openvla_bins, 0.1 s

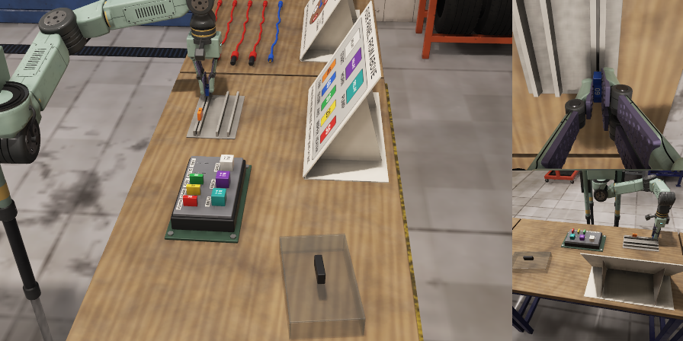R -131 -230 1774, 2 82 58, -100 -4 9, 8. Base. Camera 1757, -2 -82 -58

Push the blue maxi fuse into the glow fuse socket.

128 125 126 128 128 128 0 128 128 128
